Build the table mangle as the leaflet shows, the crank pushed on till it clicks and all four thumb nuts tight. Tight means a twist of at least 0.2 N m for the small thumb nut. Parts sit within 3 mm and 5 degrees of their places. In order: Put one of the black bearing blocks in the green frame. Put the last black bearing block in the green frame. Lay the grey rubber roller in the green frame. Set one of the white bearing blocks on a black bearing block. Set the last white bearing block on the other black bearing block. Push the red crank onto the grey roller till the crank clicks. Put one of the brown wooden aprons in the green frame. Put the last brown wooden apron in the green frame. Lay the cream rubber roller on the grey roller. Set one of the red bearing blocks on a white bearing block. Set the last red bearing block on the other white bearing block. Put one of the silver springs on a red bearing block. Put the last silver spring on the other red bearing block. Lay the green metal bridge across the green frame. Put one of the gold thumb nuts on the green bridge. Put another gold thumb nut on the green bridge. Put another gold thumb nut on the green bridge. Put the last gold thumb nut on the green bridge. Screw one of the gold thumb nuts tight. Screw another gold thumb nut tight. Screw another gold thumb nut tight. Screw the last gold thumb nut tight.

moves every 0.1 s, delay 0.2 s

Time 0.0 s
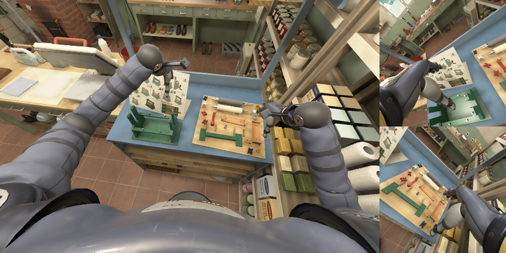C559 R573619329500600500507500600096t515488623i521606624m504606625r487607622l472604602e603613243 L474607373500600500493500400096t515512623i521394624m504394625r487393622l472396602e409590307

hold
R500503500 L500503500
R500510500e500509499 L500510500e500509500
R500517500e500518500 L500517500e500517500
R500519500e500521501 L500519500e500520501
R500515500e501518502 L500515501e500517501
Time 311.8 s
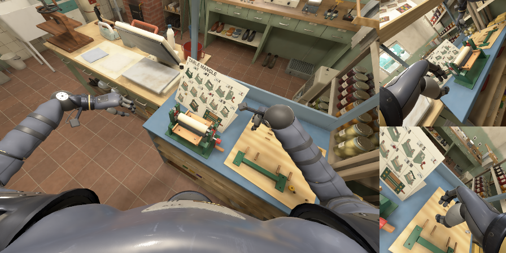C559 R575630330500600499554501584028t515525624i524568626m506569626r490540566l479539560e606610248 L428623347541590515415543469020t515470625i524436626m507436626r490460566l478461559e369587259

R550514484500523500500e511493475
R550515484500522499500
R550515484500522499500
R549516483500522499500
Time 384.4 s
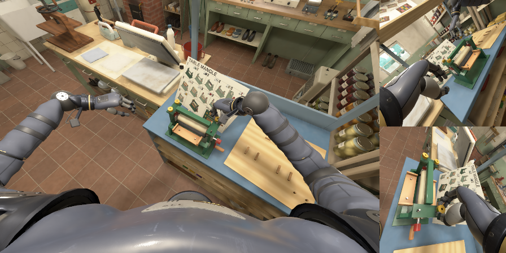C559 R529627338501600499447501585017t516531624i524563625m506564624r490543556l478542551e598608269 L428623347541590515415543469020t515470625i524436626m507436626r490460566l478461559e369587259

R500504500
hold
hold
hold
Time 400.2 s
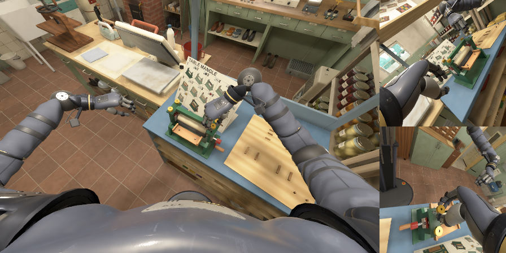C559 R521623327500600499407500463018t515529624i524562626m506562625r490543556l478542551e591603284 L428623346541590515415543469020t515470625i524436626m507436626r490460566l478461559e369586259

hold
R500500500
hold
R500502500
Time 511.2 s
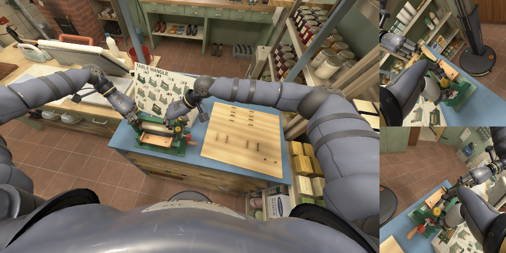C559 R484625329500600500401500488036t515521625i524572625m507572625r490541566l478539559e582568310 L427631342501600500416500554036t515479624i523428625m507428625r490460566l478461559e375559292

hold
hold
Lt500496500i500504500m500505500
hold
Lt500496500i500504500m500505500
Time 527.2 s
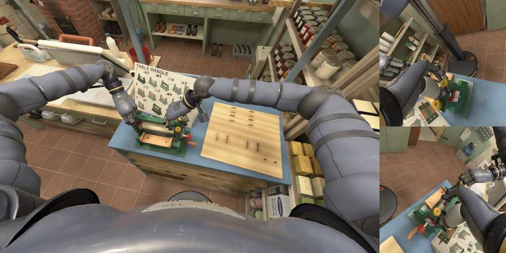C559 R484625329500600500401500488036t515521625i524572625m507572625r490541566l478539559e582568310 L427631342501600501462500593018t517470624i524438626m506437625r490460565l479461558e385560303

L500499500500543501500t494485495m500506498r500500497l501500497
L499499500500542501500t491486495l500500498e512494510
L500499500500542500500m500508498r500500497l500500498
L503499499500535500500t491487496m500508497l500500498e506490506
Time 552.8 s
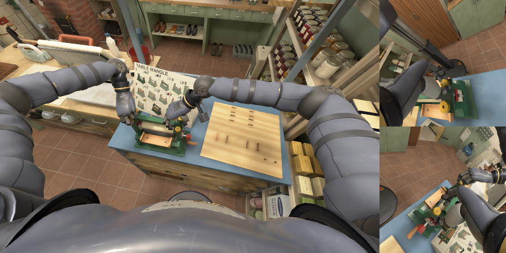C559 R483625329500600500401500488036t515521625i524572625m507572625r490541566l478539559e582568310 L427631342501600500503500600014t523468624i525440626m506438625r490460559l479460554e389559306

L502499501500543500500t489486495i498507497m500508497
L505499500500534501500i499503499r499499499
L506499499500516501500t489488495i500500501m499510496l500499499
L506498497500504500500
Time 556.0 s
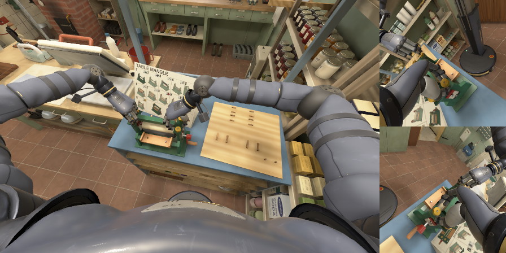C559 R483625329500600500401500488036t515521625i524572625m507572625r490541566l478539559e582568310 L427630342501600501416500554022t515471624i524435625m506434625r490460566l479461559e375559292

Lt500494498i499504499m500503499
Lt502481494i499511497m500509496r500500498l500500498
L500500500500503500500t502476491i498514496m500513495r500500497
L500500499500523500500i498514496l501500497
L500500499500544501500t502476491i498515496m499513495r500500497
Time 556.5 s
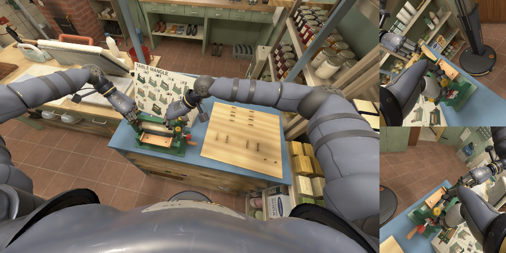C559 R483625329500600500401500488036t515521625i524572625m507572625r490541566l478539559e582568310 L427631342501600501417500556018t515468624i524436625m506436625r490460564l479461558e375559292

L499500499500552501500t501472488i498516494m499514494r500500497l501499498e528501531
L498500499500554501500t498469486i498518493m500514493l500500498
L497499498500555501500t494469485i497519492r500500497l500500498e524495523
L496499497500555501500t489471486i497521492m501511494l500500498
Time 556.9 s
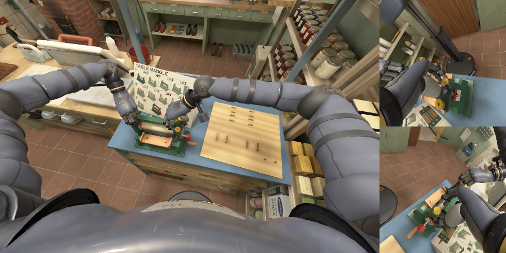C559 R483625328500600500401500488036t515521625i524572625m507572625r490541566l478539559e581568309 L427631342501600501475499597013t526465623i524435625m504440624r490460561l479460555e385560303

L494499498500555502500t484472487i497522492r500499497l500499498
L493498499500551502500t479474488i497524491m501505497l500499498e510489509
L493497500500532501500t487474489i497523493m501507496l500499498e505487505
Lm501506497r499499498e500492501
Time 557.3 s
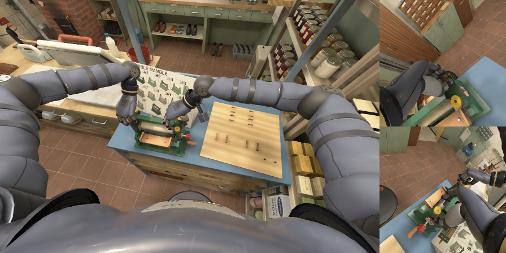C559 R483625329500600500401500488036t515521625i524572625m507572625r490541566l478539559e581568310 L428631341501600499553500585000t534453618i525435625m504449621r491460558l479459553e392557310

L493497502501502501500i497523492
Lt486480491i495524492m501507496r499499499l500499499
Lt488480491i496522493
Lt486489495i498516494m501499498r500500501l500500501
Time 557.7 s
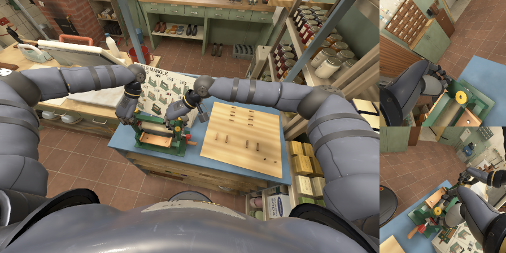C559 R483625329500600500401500488036t515521625i524572625m507572625r490541566l478539559e581568310 L428631341501600499561500579000t536452618i524436626m505452622r490459556l478459551e393555311

Lt481509504i500502498m500485503r500501506l501502503
Lt482524506i500491499m501477505l501502505
Lt479528506i500491499m501477505l500501504
Lt475534506i499491499m501475505r500500502l500501502
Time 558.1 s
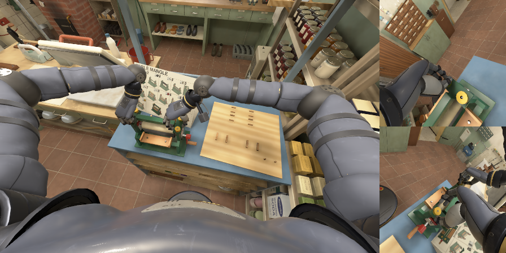C559 R483625329500600500401500488036t515521625i524572625m507572625r490541566l478539559e581568310 L428631341501600499562500579000t537452618i525435626m505451620r490460561l479460554e393555311

Lt477530503i499496500m502474504r500500502l500500502
Lt491509500i499499500m501488502
Lt498499500i500501500m500500501r500500502
L503498500500495500500t501495501m500506500r500500502l500500502
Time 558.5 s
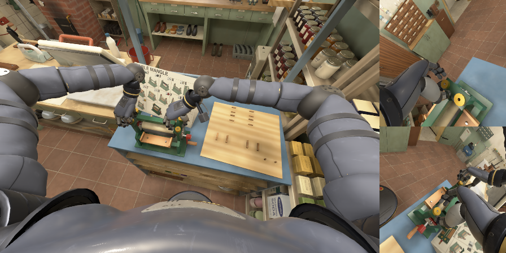C559 R484625329500600500401500488036t515521625i524572625m507572625r490541566l478539559e583568310 L427631342500600500561500579047t512486624i524427625m507421626r490460564l478460557e394555310

L504497500500488500500t503494500i500501500r500500502
L502498499500471500500t503496500
L499500499500455500500e491505492
L497501500500449500500l501501501
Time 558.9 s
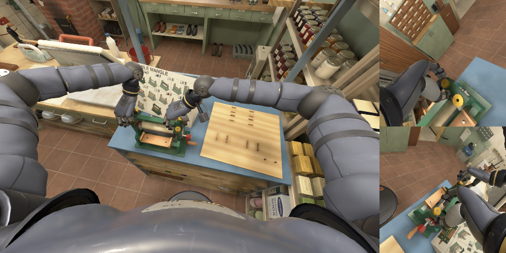C559 R483625329500600500401500488036t515521625i524572625m507572625r490541566l478539559e581568310 L427630342500600500541500591037t514480624i524428625m507427626r490460566l478460559e391556310

L497501500500447500500
L499501500500446499500e477502480
L501500499500451499500
L501499499500470500500
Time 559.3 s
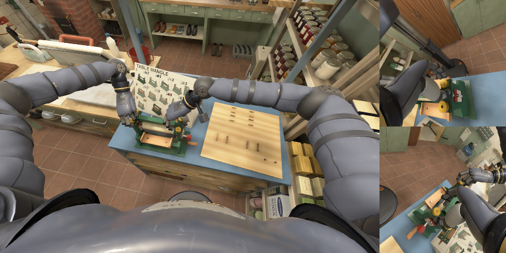C559 R484625329500600500401500488036t515521625i524572625m507572625r490541566l478539559e582568309 L427631342500600500463500593036t515479624i524428625m507427626r490460566l479461560e385558303

hold
L500500500501498499500
hold
L501500500500500500500
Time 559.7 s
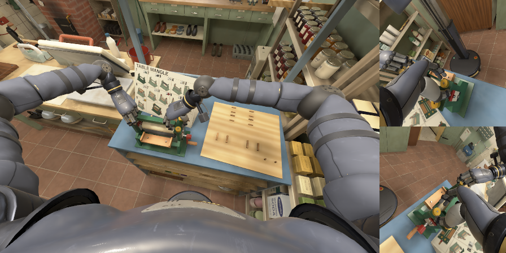C559 R484625329500600500401500488036t515521625i524572625m507572625r490541566l478539559e582568310 L427631342500600500439500579036t515479624i524428625m507427626r490460566l479461560e381558299

Lt500497500i500504500m500505499
Lt500496500i500505500m500506499
Lt500496500m500506500
Lt500496500i500505500m500505500
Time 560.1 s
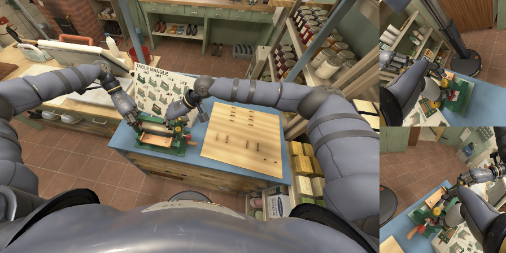C559 R483625329500600500401500488036t515521625i524572625m507572625r490541566l478539559e582568310 L427631342500600500439500579031t515477624i524431625m507431625r490460566l479461560e380558299

L500500500t500496500i500505500m500504500
Lt500496500i500505500m500501500
Lt500496500i500505500
Lt500496500i500503500
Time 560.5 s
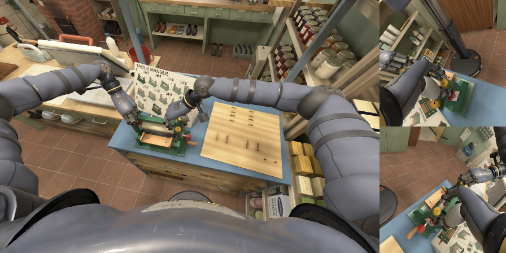C559 R483625329500600500401500488036t515521625i524572625m507572625r490541566l478539559e582568310 L427631342500600500439500579022t515472624i524437625m507434626r490460566l479461560e380558299

Lt500496500i500500499
Lt500496499i499503499m499503499l500500499
Lt501491497i499506498m499506498r500500497l500500498
Lt501487496i498509498m499509497l501500497
L500500500500503500500t501490497i499507498m500507498r500500497
L500500500500519500500i499507498r500500497l501499497
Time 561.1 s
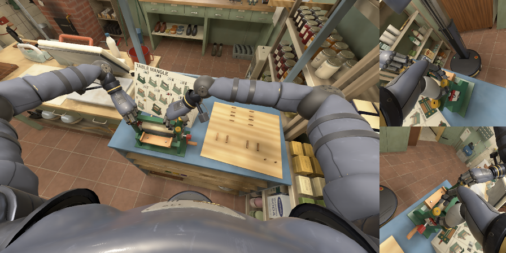C559 R483625329500600500401500488036t515521625i524572625m507572625r490541566l478539559e582568310 L427631342500600500439500579017t515469624i524438625m506435625r490460564l479461558e380558299

L501500501500535500500r500500497
L501500501500541500500l500500498e520498519
L500500501500542501500t497488497i499508498m500505498r500500497l500500498
L500500500500543501500t494487496i498509497m500505498l500500498
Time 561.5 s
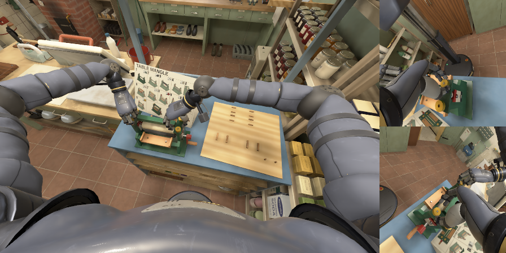C559 R483625329500600500401500488036t515521625i524572625m507572625r490541566l478539559e582568310 L427631342501600500478500598016t520469624i524438625m506437625r490460561l479460555e386559304

L500500500500543500500t492486495i498509497m500507497r500499497l500499498e513494511
L502500500500543500500t490487495l500499498
L504499499500541500500i499505498r500499498
L505499498500525500500t489489496i500503499m501508497r500499498l500499499
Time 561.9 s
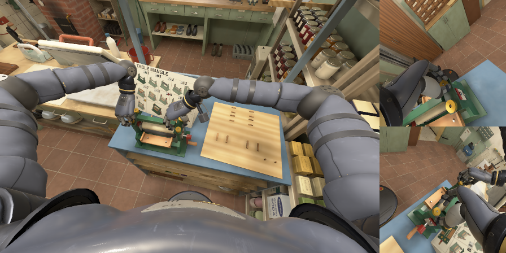C559 R484625329500600500401500488036t515521625i524572625m507572625r490541566l478539559e583568309 L427631342500600500542500591011t522466623i523443624m505437625r490459558l478460553e393557309

L505499498500509500500
Lt487490496i500502500r500499499l500499499
hold
L505499497500499500500t493493498i500501500m499506498r500499500
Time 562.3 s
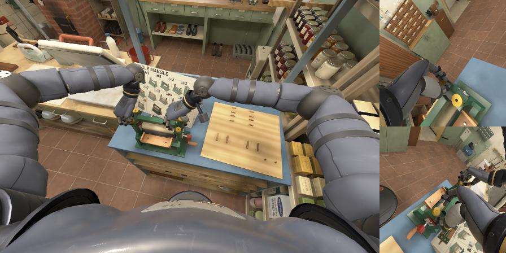C559 R484625328500600500401500488036t515521625i524572625m507572625r490541566l478539559e583568309 L427631342500600500561500579009t522465623i523444624m507437625r490458556l478459551e393556309

L505498496500495500500t497498499i500500499m500502499
L505497496500488499500t501501500i500499500m500499500r500501500l500500501
L505498497500472499500t500502500i500497500m500498500r500501500e497501498
L504498497500456500500t500503500i500496500m500498500e494502496
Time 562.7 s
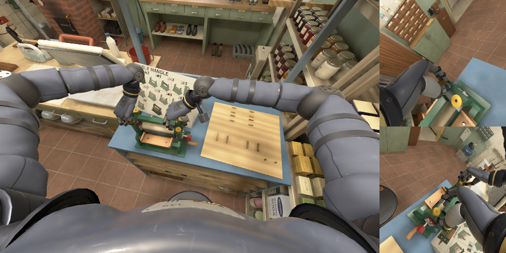C559 R484625328500600500401500488036t515521625i524572625m507572625r490541566l478539559e582568309 L427631342500600500554500584012t522466623i523444624m507435625r490458556l478458551e393557309

L503499498500449500500t499503500i500496500m500497500e487504489
L503499499500448499500t496509501i500488501m500493500r500500503l500500501
L501499499500448499500t493511501i500487501m500495500r500501503l501502505
L500500499500448500500t494508501i499487501r500501507l501501503e475502476
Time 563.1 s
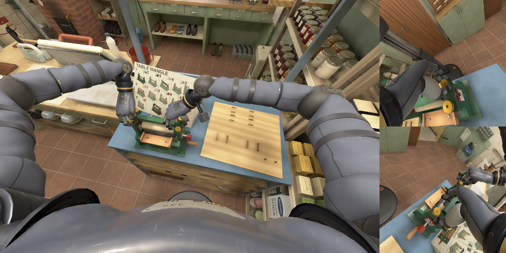C559 R483625329500600500401500488036t515521625i524572625m507572625r490541566l478539559e582568310 L427630342500600500486500599022t522471624i524436625m507431625r490459557l478458552e388558306

L499501500500448500500t496503500i500496500m499500500l501503504
L499501500500452499500i500501500l501502503
L499501499500471499500r500500502
L500500499501490499500i500502500r500500502
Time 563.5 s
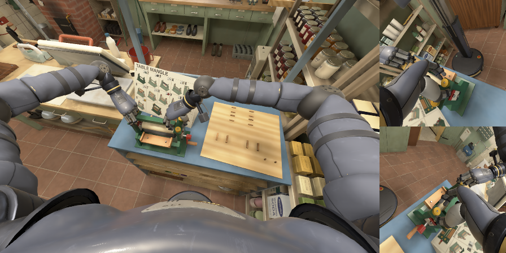C559 R484625329500600500401500488036t515521625i524572625m507572625r490541566l478539559e582568310 L427631342500600500421500561036t515478624i524426625m506428625r490460564l479461557e377559294

Ll500499501
L501500501500500500500
Ll500499501
Lt500497500i500504500m500504500r500500501
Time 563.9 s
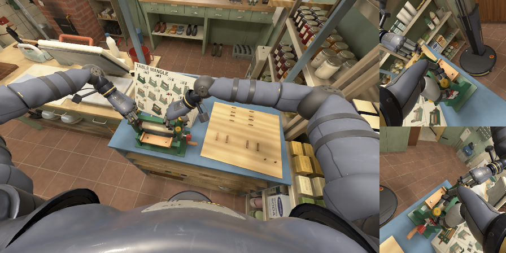C559 R483625329500600500401500488036t515521625i524572625m507572625r490541566l478539559e582568310 L427631342500600500416500554035t515478624i524428625m506428625r490460565l479461559e375559292

Lt500496500i500505500m500505500l500500501
Lt500496500i500505500m500505500
Lt500496500i500505500m500505500
Lt500497500i500505500m500505500
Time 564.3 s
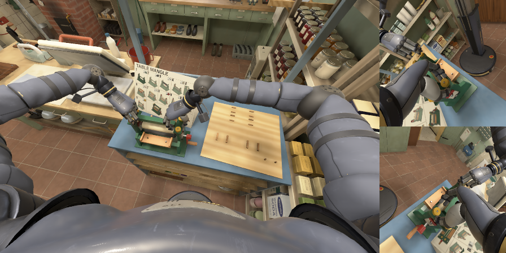C559 R484625329500600500401500488036t515521625i524572625m507572625r490541566l478539559e582568310 L427631342501600500416500554027t515475624i524432625m506433625r490460566l479461560e375559292

Lt500497500i500505500m500506500
Lt500496500i500499500m500500499
hold
L499500500500504500500t500496499i499505499m500505498
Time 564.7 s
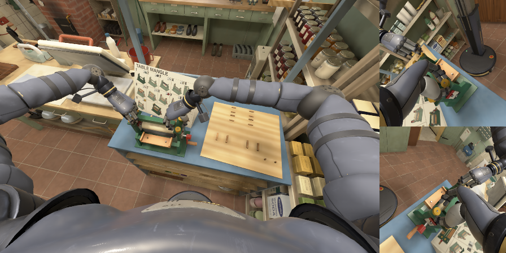C559 R483625329500600500401500488036t515521625i524572625m507572625r490541566l478539559e582568310 L427631342500600500416500554021t516472624i524436626m506436626r490460566l479461560e375559292

L500500500500523500500t501483495i498513497m500513496r500500498l500500498e512498515
L500500500500543501500t503472489i497519494m499519493r500500497l501500497
L500500500500552501500t503471487m499518492e527499529
L499500500500554501500t500468485i498518493m500518491r500500497l501499497
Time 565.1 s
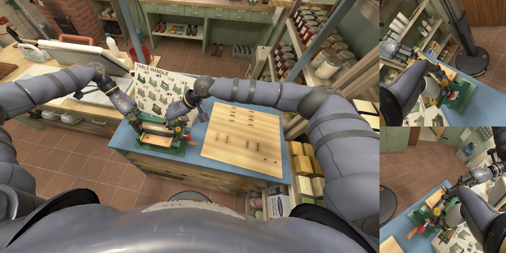C559 R483625329500600500401500488036t515521625i524572625m507572625r490541566l478539559e582568310 L428631342500600500439500579016t518469624i523437626m505438625r491460565l479461558e381559299

L498500499500554501500t496469486m501515493r500500497e523496521
L496500499500554500500t491471487i498520492l500500498
L496500500500555500500t487472487r500500497l500500498e515491513
L497499501500551501500t484474487i496517493l500500498
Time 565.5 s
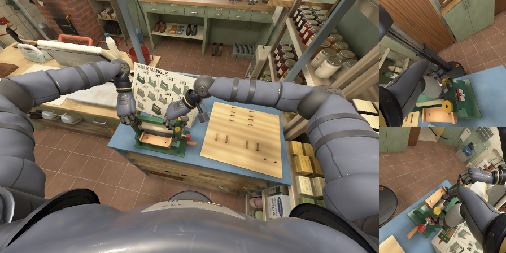C559 R483625329500600500401500488036t515521625i524572625m507572625r490541566l478539559e581568310 L427631342501600500517500599009t529464622i525439625m504442624r491460561l479460555e390558308

L496499502501531502500t489473488i496520493m501514493r499500497l500499498
L495499502501511501500
hold
Li495522492m503512493r500499499l500499498
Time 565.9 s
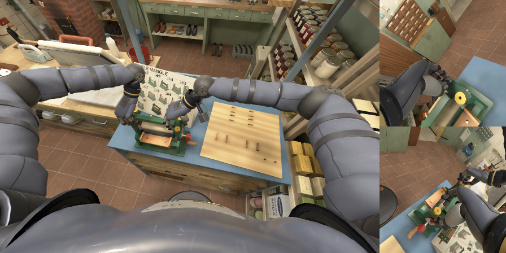C559 R483625329500600500401500488036t515521625i524572625m507572625r490541566l478539559e581568310 L427631342500600500561500579000t533453618i525438626m502448623r490460558l479460553e392555311

Lt491486493
Lt489495498i496514495m503505496r500499501l500500501
Lt489513505i499500498m504490500r500500502l500501503
Lt487528508i500490499m504481502r500500505l501502507
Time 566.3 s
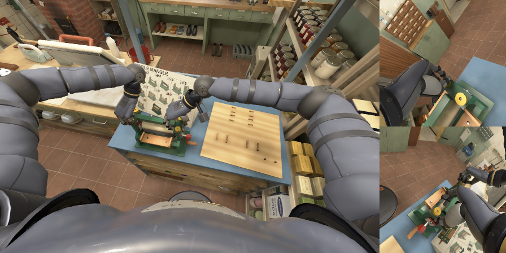C559 R483625329500600500401500488036t515521625i524572625m507572625r490541566l478539559e581568310 L427631341500600499562500579000t534449617i523439626m502450623r490459557l478459551e393555311

Lt481532509i500489500
Lt477538509i500490500m503477503r500500503
Lt481531503i500496500m502489501r500500502l500500502
Lt491510500m500497500r500500502l500500502
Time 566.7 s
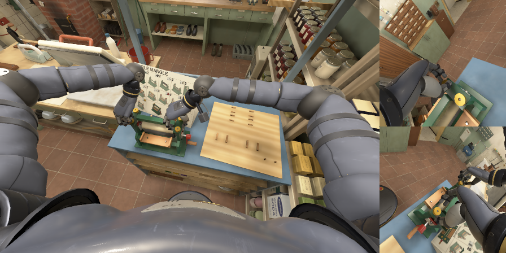C559 R484625329500600500401500488036t515521625i524572625m507572625r490541566l478539559e582568310 L427630342500600500561500579031t519476625i523428626m506431625r490459563l479461558e393555310

Lt500496500i500501500r500500502
L503499499t501492500r500500502
L502500499500499500500t501492499
L500499500500495500500t501495499m500501500
